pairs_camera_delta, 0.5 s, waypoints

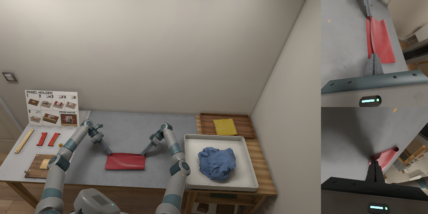R -130 342 1531, -67 73 14, -3 17 -99, 2. L -373 334 1535, 61 78 12, -2 17 -99, 2. Base. Camera 1349, 2 -71 -70

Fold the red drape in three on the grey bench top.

R: position x=+2 y=+4 z=-1 rotation rx=-4.9 ry=-0.6 rz=+0.0 grip=-2 | L: position x=+2 y=+1 z=+1 rotation rx=-5.0 ry=+0.4 rz=+0.2 grip=-2 | base forward=+0 left=+0 turn_left=+0.0
